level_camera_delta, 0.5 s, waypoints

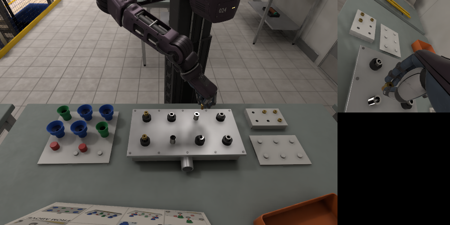R 131 445 450, 1 100 1, 90 -1 -43, 7, tips 12 28 105, 20 47 106, 5 49 105, -9 35 47, -18 35 43. Base. Camera 583, 2 74 67, 100 -3 0

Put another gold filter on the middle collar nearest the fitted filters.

R400509492500496500493t501510497i499495498m500496498r500500500l500500500 B500500500
